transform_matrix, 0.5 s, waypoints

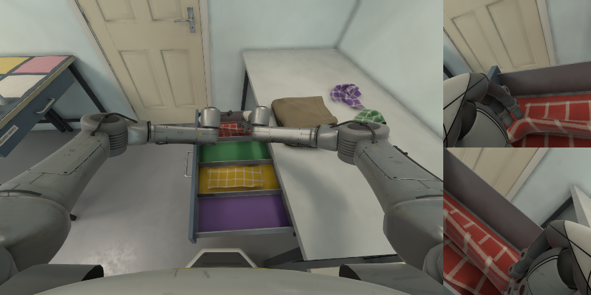R 777 -128 723, 9 1 -100, 98 15 9, 0, tips 17 39 135, 25 54 136, 6 55 137, -12 51 131. L 745 46 749, 14 -20 -97, -84 -54 -1, 47, tips 14 -20 134, 25 -83 134, 6 -82 136, -12 -83 131. Base. Head 0 52. Camera 133 -1 1375, 62 0 -79, 0 -100 0
right matrix: -0.154 0.984 0.085 0.777 0.988 0.153 0.009 -0.128 -0.005 0.086 -0.996 0.723; gripper: 0.000; thumb: 0.017 0.039 0.135; index: 0.025 0.054 0.136; middle: 0.006 0.055 0.137; ring: -0.012 0.051 0.131
left matrix: 0.518 -0.844 0.139 0.745 -0.821 -0.536 -0.197 0.046 0.241 -0.012 -0.971 0.749; gripper: 0.047; thumb: 0.014 -0.020 0.134; index: 0.025 -0.083 0.134; middle: 0.006 -0.082 0.136; ring: -0.012 -0.083 0.131
base: 0.000 0.000 0.000
head: -0.002 0.900

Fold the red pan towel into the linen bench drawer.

right matrix: -0.149 0.985 0.086 0.777 0.989 0.149 -0.001 -0.132 -0.014 0.084 -0.996 0.722; gripper: 0.001; thumb: 0.019 0.066 0.126; index: 0.022 0.041 0.131; middle: 0.006 0.044 0.132; ring: -0.012 0.052 0.131
left matrix: 0.336 -0.935 0.111 0.732 -0.924 -0.350 -0.151 0.049 0.180 -0.052 -0.982 0.747; gripper: 0.095; thumb: 0.010 0.001 0.133; index: 0.020 -0.123 0.128; middle: 0.006 -0.103 0.135; ring: -0.012 -0.104 0.131
base: 0.000 0.000 0.001
